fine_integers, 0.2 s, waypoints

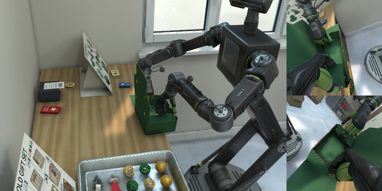R 478 -138 845, 13 0 -99, -6 100 -1, 0, tips 15 38 124, 22 51 125, 4 50 125, -12 48 121, -27 50 108. L 406 54 896, -11 23 -97, -43 86 26, 61, tips 15 -9 125, 21 -86 126, 4 -83 125, -13 -86 122, -28 -88 109. Base. Camera 806 1357 1791, -17 -85 -51, -98 19 2
47829,-13849,84499,-965,30102,-33,0,1543,3848,12369,2153,5087,12456,421,4955,12470,-1241,4761,12052,-2663,4953,10833,40613,5378,89620,7005,-29774,-3909,6087,1516,-865,12488,2108,-8565,12563,390,-8339,12527,-1268,-8578,12153,-2754,-8825,10891,0,0,0

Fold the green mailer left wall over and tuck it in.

47840,-14005,83871,-1000,30152,-111,15,1071,6790,10945,1843,2934,11271,453,4378,12173,-1156,4528,11955,-2672,4956,10833,41780,5919,89441,5067,-30344,-3948,6211,1519,-921,12486,2101,-8534,12562,322,-8547,12596,-1233,-8525,12156,-2747,-8823,10892,-4,10,-2
